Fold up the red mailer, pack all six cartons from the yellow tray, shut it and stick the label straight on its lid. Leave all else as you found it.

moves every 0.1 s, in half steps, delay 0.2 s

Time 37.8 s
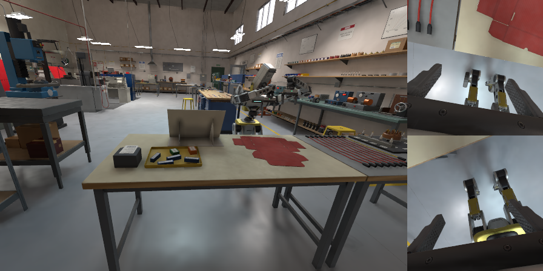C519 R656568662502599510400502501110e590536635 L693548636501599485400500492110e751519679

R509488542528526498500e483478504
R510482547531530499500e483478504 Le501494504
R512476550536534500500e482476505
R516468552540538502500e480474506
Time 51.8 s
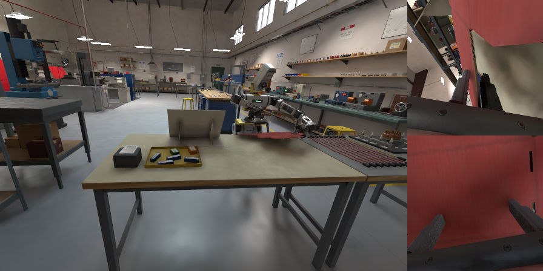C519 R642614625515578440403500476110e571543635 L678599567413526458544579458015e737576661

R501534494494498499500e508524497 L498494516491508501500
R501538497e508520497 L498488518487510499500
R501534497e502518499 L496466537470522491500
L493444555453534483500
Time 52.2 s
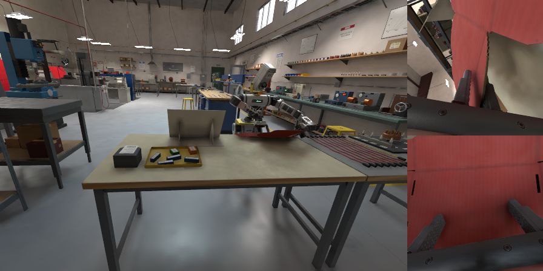C519 R642617621520569431405498470109e572546634 L678598570411523461541577451015e738577662

L493442565444538482500
L491450573440538482500
L490464579440538485500e532494534
L490474582439534488500
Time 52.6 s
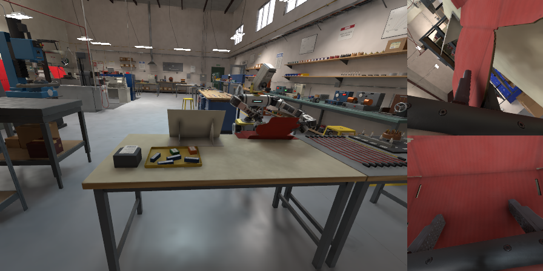C519 R643618621522568430405500470110e572547634 L677587583405522476532548419015e745575667

L489486584437530489500
L490496586434526491500
L490508589432522492500
L490520589432520492500
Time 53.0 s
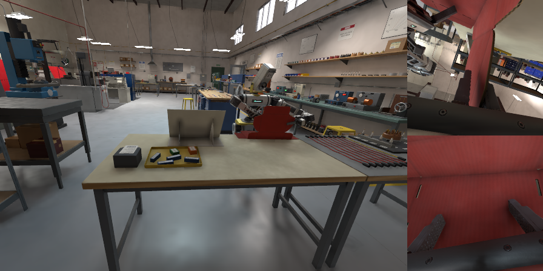C519 R643618621522568430405500470110e572547634 L675582604403522489510494401015e753577677

L487532585431518498500e528516570
L489538577435514503500
L494526545461508502500
L498506508493504500500
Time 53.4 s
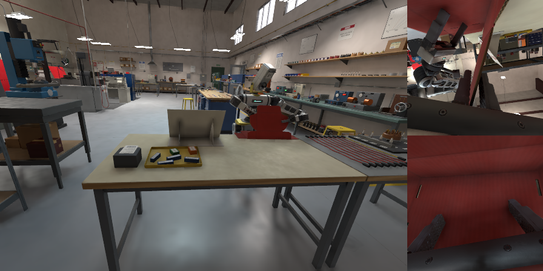C519 R643618621522568430405500470110e572547634 L673588623402518490499445417015e759580693

L503484462531496499500
L508470425560488500500
L510472407573484502500
L510480404574482503500
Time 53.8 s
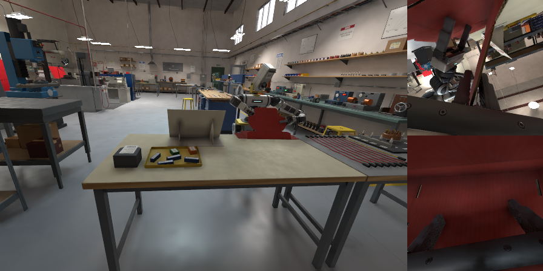C519 R643618621522568430405500470110e572547634 L673586619402519490500454411015e757579687

L512490403572478507500
L512502403572476510540
L510518407571470513500
L513528415567466513500
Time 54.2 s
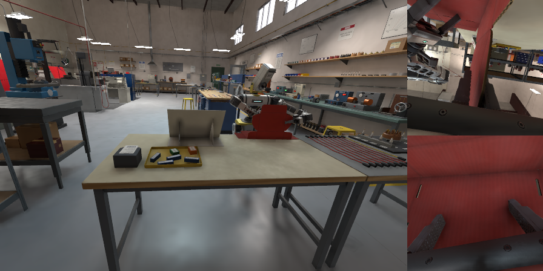C519 R643618621522568430405500470110e572547634 L675582599403522488514508401015e749576672

L533524434554468509500e488486482
L557512459541474504500e508478502
L579498493521480496500e534474525
L587488519501488487500
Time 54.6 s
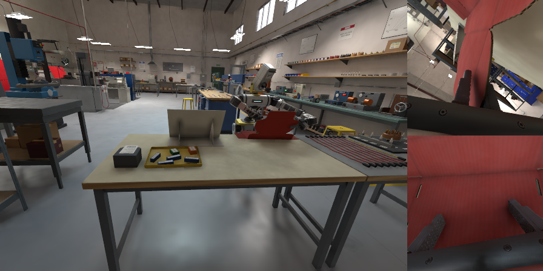C519 R643618621522568430405500470110e572547634 L680586583406523477532551421035e746573667

L575486534473498475500
L556490540450508461500
L548492543441510455500
L544492540445510457500
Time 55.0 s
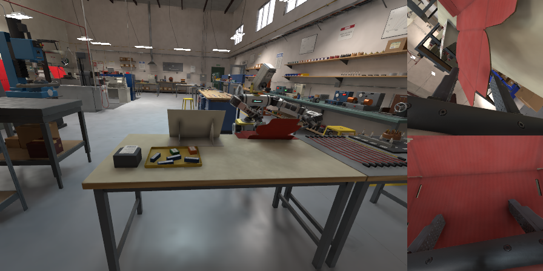C519 R643618621522568430405500470110e572547634 L699583589412535467544532416055e756568678

L527496525466508475500
L509500506
hold
hold
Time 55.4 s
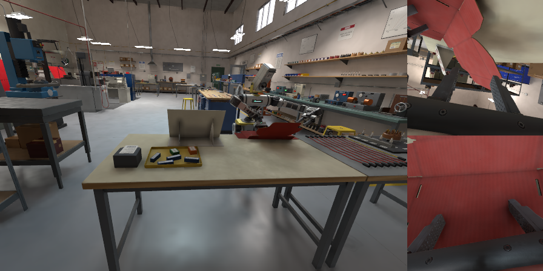C519 R643618621522568430405500470110e572547634 L705582595418542461543499410055e762565687

hold
hold
L499504496500500500500
hold
hold
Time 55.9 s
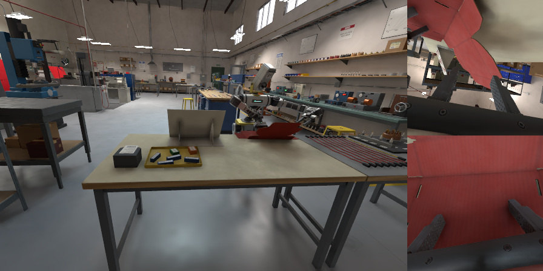C519 R643618621522568430405500470110e572547634 L705582595418542461543500410055e761565687

hold
R495524503 L501500497
R495514503e500494500 L501488497e500484500
R495496503e500478500 L501472497e500466500
R496476501e500464500 L502460499e501456502
R500454500e497454499 L500450500e500456500
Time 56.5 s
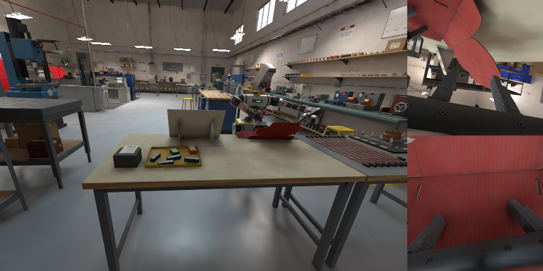C519 R643617621521570432405500470110e572545634 L705579594418542461543500410055e761562686

R500448500e496450501 L500448500e500454500
R500452500e498452501 L498454501e500454500
R500458500e500458500 L500460500e501458502
R500462500e500462500 L500464500e500462500
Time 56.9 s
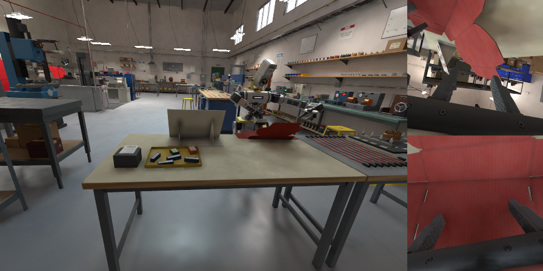C519 R642608621521571433405500470110e572534634 L705569594418542461543500410055e762552686

R500462500e500462500 L500462500e500462500
R500464500e500462500 L500462500e500462500
R500466500e500464500 L500466500e500466500
R500470500e500468500 L500472500e500468500
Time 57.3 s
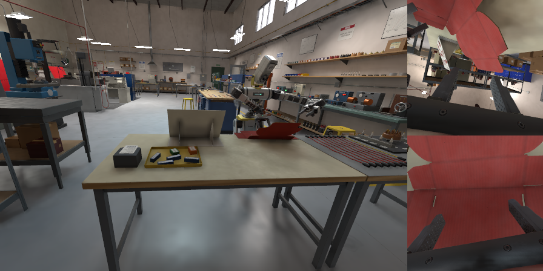C519 R642599621521571433405500470110e572525634 L705560594418542461543500410055e762543686

R500474500e500472500 L500474500e498470501
R500482500e502478499 L500482500e498472501
Re502488499
hold
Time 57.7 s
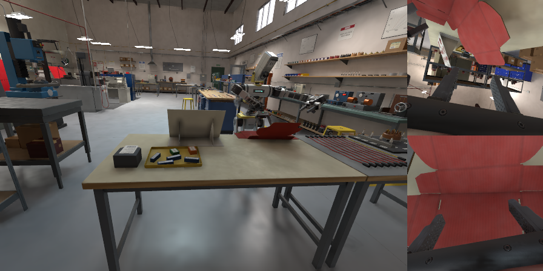C519 R642592621521571433405500470110e572519634 L705553594418542461543500410055e761536687

R500502500
hold
hold
L485512510486518486533
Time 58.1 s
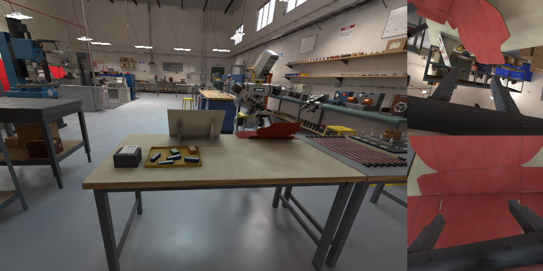C519 R642592621521571433405500470110e572519634 L705553594418542461543500410055e761536687

L468522521469538472500
L461526524466544467500
L463528524466544467500
L463528524466544467500
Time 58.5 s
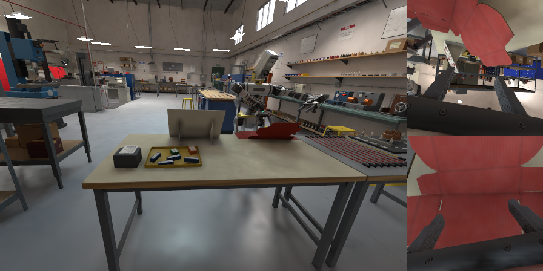C519 R642592621521571433405500470110e572519634 L700557597418548469525481405088e760538684

L465526523466544467500
L465526523466544467500
L467528522466544467500e492494484
L467528522466544467500
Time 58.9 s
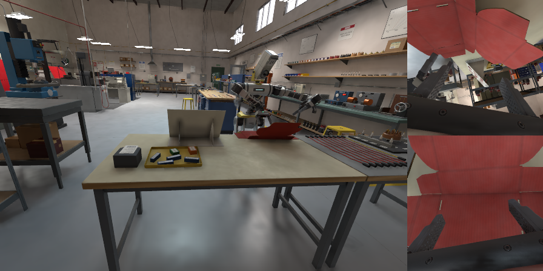C519 R642592621521571433405500470110e572519634 L693563603423561482485455412088e757538680

L467526522466544467500
L467528519467544469500
R494502506502500499460 L469528518467542469500
R470510534512500492460 L469526518466542467500
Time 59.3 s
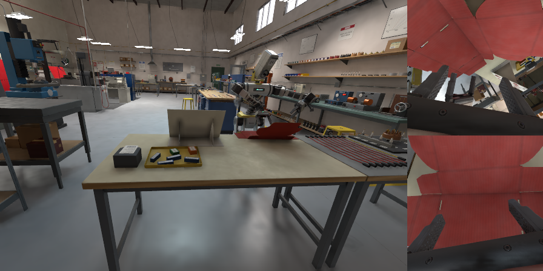C519 R642592621521571433405500470110e572519634 L685569608435575488446443438088e755538676

R444522564523502484460 L469526518466544467500
R437532571527502482500e413520525 L468526514466544467500e495500489
R444542564527502482500e413526532 L469534511469540468500e486496478
R453556556527500482460e400556548 L459554511487528466500
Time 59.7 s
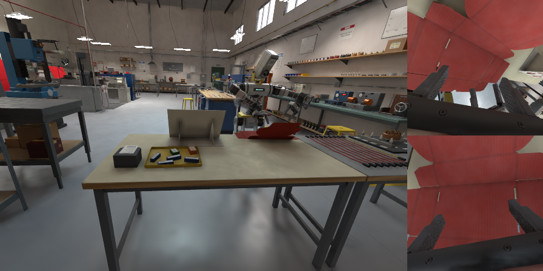C519 R634596630526576441405511472110e558522638 L678575611451586485418449476088e753538672

R458564552522496478460e391578571 L447576511504514463500
R462560552508490476460e394582590 L442592507513502462500
R470546556494484473462e401572607 L445600503519498463500
R476528564488480472500e413550614 L447602504520496462500
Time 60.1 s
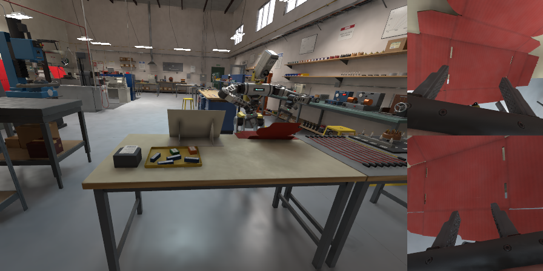C519 R623609644542579455410532472028e536537653 L667591614476596488403475495088e740540660

R478516568488480472500e433526605 L452600503517496464500
R485526553485482474500e459520578 L469592504510498479500
R492546532484484477500e482530556 L488582503
R501560494483488482500e504538521 L499560498
